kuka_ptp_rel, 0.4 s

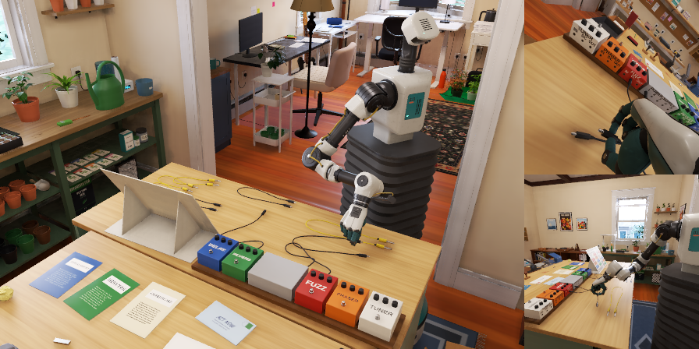R joints -18 37 119 0 -85 74, 333 -440 52, 0 0 -100, 54 -84 0, 0, tips 18 35 106, 20 56 108, 7 45 63, -10 43 56, -22 42 51. Torso joints 430. Base. Camera 1379 -1299 1051, -80 37 -48, 42 91 0

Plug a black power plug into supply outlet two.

PTP_REL {A1 6.42, A2 0.34, A3 -5.66, A4 0.45, A5 -7.65, A6 7.75}
GRIP(0.1)
